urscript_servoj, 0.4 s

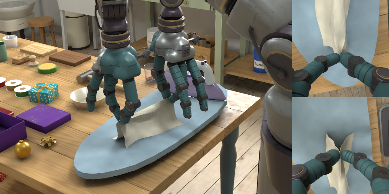R joints 10 41 3 112 -48 31 -131, 634 -253 161, 4 0 -100, -97 25 -4, 0, tips 0 -15 232, 37 124 232, 0 13 235, -37 125 232. L joints -14 58 5 93 -36 42 33, 681 -53 160, -1 0 -100, -97 25 1, 0, tips 0 13 232, 37 -124 232, 0 -12 235, -37 -125 232. Torso joints 233. Camera -215 969 866, 55 -71 -43, -80 -60 -4
servoj([0.1691, 0.7198, 0.0602, 1.9477, -0.8342, 0.5331, -2.2840]) # right
rq_move(255) # right
set_thumb([0.000, -0.015, 0.232]) # right
set_index([0.037, 0.124, 0.232]) # right
set_middle([0.000, 0.013, 0.235]) # right
set_ring([-0.037, 0.125, 0.232]) # right
servoj([-0.2505, 1.0096, 0.0875, 1.6220, -0.6282, 0.7278, 0.5695]) # left
rq_move(255) # left
set_thumb([0.000, 0.013, 0.232]) # left
set_index([0.037, -0.124, 0.232]) # left
set_middle([0.000, -0.012, 0.235]) # left
set_ring([-0.037, -0.125, 0.232]) # left
set_torso([0.233])

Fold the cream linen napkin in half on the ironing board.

servoj([0.1036, 0.5703, 0.0358, 2.1778, -0.8730, 0.4936, -2.1722]) # right
set_thumb([0.000, -0.003, 0.227]) # right
set_index([0.037, 0.125, 0.232]) # right
set_middle([0.000, -0.005, 0.228]) # right
set_ring([-0.037, 0.124, 0.232]) # right
servoj([-0.2874, 0.8443, 0.0745, 1.8805, -0.6382, 0.6668, 0.6478]) # left
set_thumb([0.000, 0.002, 0.228]) # left
set_index([0.037, -0.125, 0.232]) # left
set_middle([0.000, 0.006, 0.227]) # left
set_ring([-0.037, -0.124, 0.232]) # left
